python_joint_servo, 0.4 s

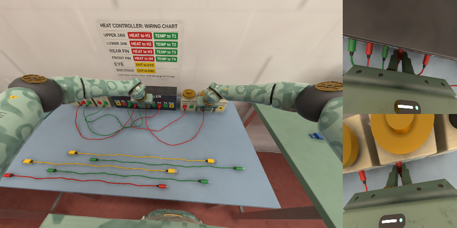R joints 95 22 -117 72 -123 57 -132, 648 -159 50, 44 0 -90, 0 -100 0, 12. L joints 95 25 -115 70 -118 56 -140, 651 186 49, 41 -3 -91, -1 -100 2, 12. Torso joints 349. Base. Camera 143 5 535, 68 4 -73, 6 -100 0
right.servo_j([1.661, 0.383, -2.034, 1.250, -2.147, 0.994, -2.311])
right.gripper.move(0.012)
left.servo_j([1.651, 0.441, -2.013, 1.223, -2.061, 0.970, -2.440])
left.gripper.move(0.012)
torso.move(0.349)
base.move(0.000, 0.000, 0.000)

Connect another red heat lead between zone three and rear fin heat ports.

right.servo_j([1.663, 0.385, -2.034, 1.249, -2.134, 1.001, -2.325])
right.gripper.move(0.023)
left.servo_j([1.652, 0.437, -2.017, 1.219, -2.054, 0.982, -2.452])
left.gripper.move(0.023)
